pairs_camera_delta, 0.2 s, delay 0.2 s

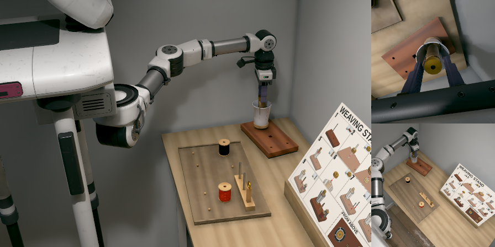R 291 -104 1831, 4 86 51, -3 -51 86, 40. Base. Camera 1857, -4 -86 -51

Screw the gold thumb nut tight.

position x=+0 y=+0 z=+0 rotation rx=-2.0 ry=-43.5 rz=-26.3
